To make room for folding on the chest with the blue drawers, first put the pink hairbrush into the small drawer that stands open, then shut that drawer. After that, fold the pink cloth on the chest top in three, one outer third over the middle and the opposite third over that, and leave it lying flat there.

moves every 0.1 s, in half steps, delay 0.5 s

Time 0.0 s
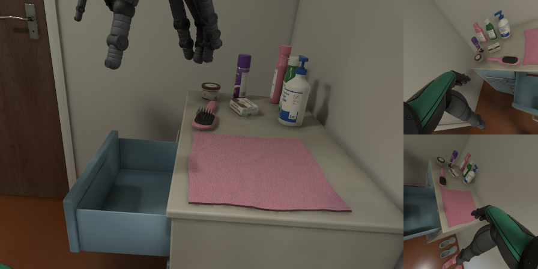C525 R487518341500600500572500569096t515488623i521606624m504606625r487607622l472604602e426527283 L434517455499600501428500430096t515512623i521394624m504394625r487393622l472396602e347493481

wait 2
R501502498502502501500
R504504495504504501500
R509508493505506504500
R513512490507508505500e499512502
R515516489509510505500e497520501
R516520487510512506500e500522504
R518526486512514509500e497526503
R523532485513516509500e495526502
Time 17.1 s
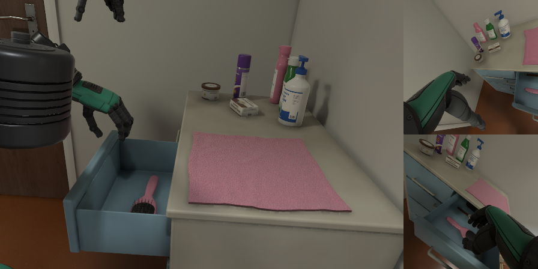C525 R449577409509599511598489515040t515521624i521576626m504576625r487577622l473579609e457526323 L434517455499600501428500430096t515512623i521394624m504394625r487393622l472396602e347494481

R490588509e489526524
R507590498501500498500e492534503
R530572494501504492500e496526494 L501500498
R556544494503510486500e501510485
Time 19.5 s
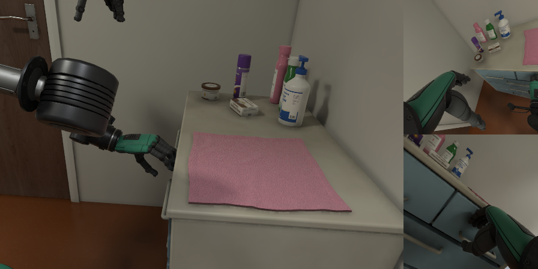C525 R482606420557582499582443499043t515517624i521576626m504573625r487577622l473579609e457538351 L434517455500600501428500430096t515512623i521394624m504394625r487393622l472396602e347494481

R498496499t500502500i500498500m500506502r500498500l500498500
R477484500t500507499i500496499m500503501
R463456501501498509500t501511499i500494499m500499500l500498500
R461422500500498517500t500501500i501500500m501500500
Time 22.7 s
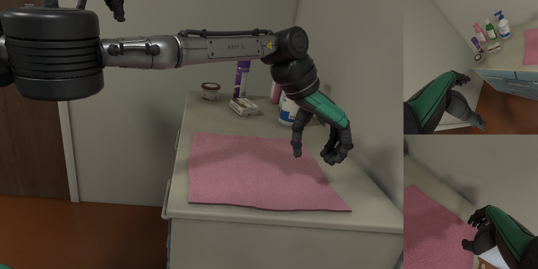C525 R558565377499600500600501500039t515520625i521574625m504574625r488575622l473577609e459518335 L435517455499600501428500430096t515512623i521394624m504394625r487393622l472396602e347493480

R500498500e503512493 L500520500e516544508
Re503514493 L502520501e515546506
R500496500e503522493 L500526500e519554507
Re504522491 L500528500e519552507
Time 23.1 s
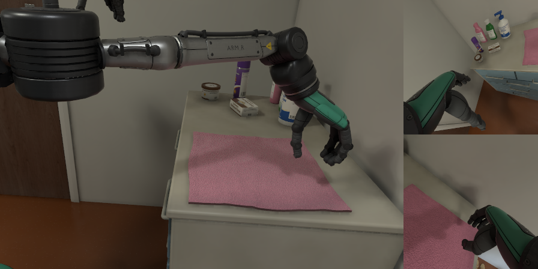C525 R558565377500600500600500500039t515520625i521574625m504574625r488575622l473577609e459518335 L435517455499600501428500430096t515512623i521394624m504394625r487393622l472396602e347495481

Re505528491 L500536500e520560510
Re507532492 L500538500499500502500e522566509
R500494500e507534494 L502540501e524566509
Re508538497 L500544500e524570509
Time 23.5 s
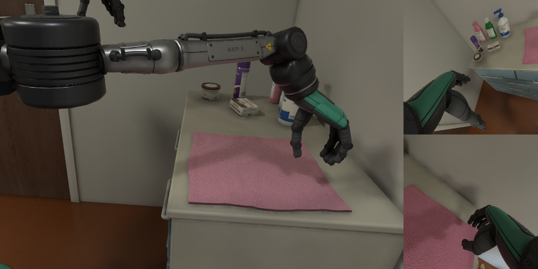C525 R558566377500600500600500500039t515520625i521574625m504574625r488575622l473577609e460521334 L435521455499600500428500430096t515512623i521394624m504394625r487393622l472396602e350502482

Re510538497 L499544497e524570509
R500496500e509540499 L501542498e526570510
Re511546504 L500544500e526570510
Re511544504 L500544500e521560512
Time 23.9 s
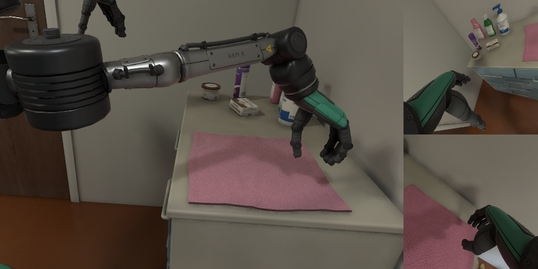C525 R558565377500600500600500500039t515520625i521574625m504574625r488575622l473577609e461526332 L435528455499600500428500430096t515512623i521394624m504394625r487393622l472396602e354514484

Re510542506 L498544499e514546514
Re512544509 L498542499e511538515
Re511544511 L498538499e509534514
R500500500e511540511 L498536499e508530514
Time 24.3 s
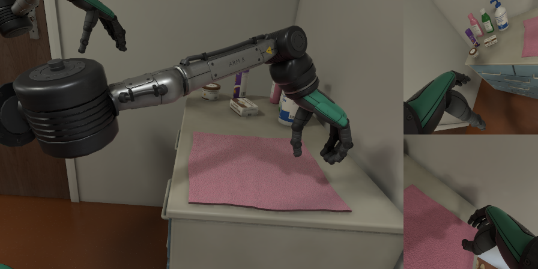C525 R558565377500600500600500500039t515520625i521574625m504574625r488575622l473577609e463534332 L435538455499600500428499430096t515512623i521394624m504394625r487393622l472396602e359529486

Re509534510 L498532499e506526511
Re509530510 L498526499e505522510
Re507524509 L499522497e503518508
R498504499e508524507 L498520499e502516507
